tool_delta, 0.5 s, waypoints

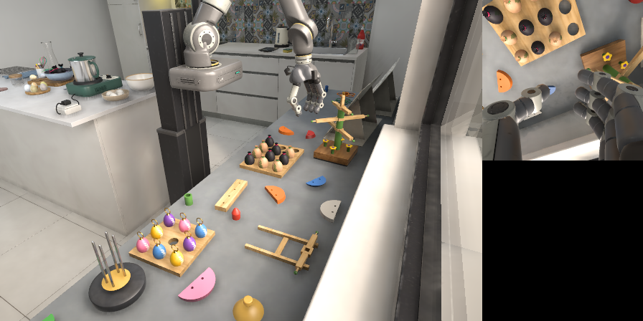R 238 400 1151, 9 99 -5, 85 -5 52, 41, tips 0 -33 176, 30 31 178, 0 31 179, -30 31 178. Base. Camera 1451, -2 48 88, 100 3 0

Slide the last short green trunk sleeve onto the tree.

R438311546497496470501t500500500i500500500m500500500r500500500 B500500500
